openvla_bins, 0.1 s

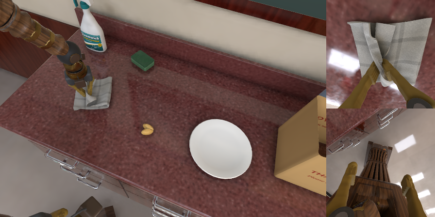R -172 243 346, -5 54 84, 39 79 -48, 100. L -306 -65 805, -6 52 85, 94 -26 22, 2. Camera 1574, 6 -53 -85

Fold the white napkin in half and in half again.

128 128 128 128 128 128 255 127 128 129 128 128 128 0
